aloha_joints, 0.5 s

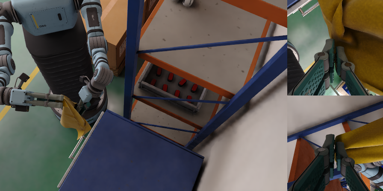R joints 89 3 43 75 -77 64, 619 -29 1504, 39 92 -3, -33 10 -94, 2. L joints 85 -7 39 34 -107 36, 575 22 1274, 13 -56 -82, 21 -79 58, 2. Torso joints 484. Camera 1025 68 2367, -36 21 -91, 33 94 8
[1.481, -0.124, 0.677, 0.588, -1.866, 0.635, 0.02, 1.547, 0.060, 0.755, 1.316, -1.341, 1.115, 0.01, 0.484]

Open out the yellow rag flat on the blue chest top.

[1.478, -0.120, 0.688, 0.591, -1.866, 0.642, 0.00, 1.549, 0.059, 0.754, 1.309, -1.341, 1.117, 0.00, 0.484]
